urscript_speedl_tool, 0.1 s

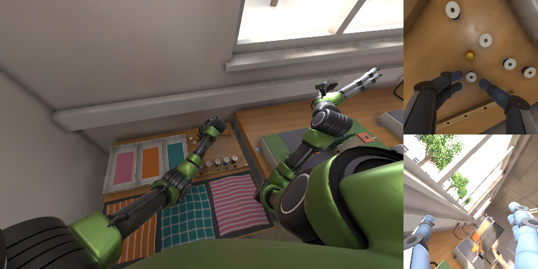R 550 304 461, 69 -36 62, 22 -72 -66, 126, tips 0 -75 146, 12 74 147, -12 74 147. L 24 762 467, 2 100 -2, -81 3 58, 27, tips 0 22 145, 12 -22 147, -12 -22 147. Base. Head -10 55. Camera 791, 0 82 57, 100 0 0

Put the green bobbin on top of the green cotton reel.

speedl(in_tool([0.000, 0.000, 0.000, 0.00, 0.00, 0.00]), a=5) # right
rq_move(0) # right
set_thumb([0.000, 0.000, 0.000]) # right
set_index([0.000, 0.000, 0.000]) # right
set_middle([0.000, 0.000, 0.000]) # right
speedl(in_tool([0.006, 0.009, 0.019, 0.00, 0.00, 0.00]), a=5) # left
rq_move(201) # left
set_thumb([0.000, 0.000, 0.000]) # left
set_index([0.000, 0.000, 0.000]) # left
set_middle([0.000, 0.000, 0.000]) # left
set_base([0.000, 0.000, 0.00])
set_head([0.00, 0.00])
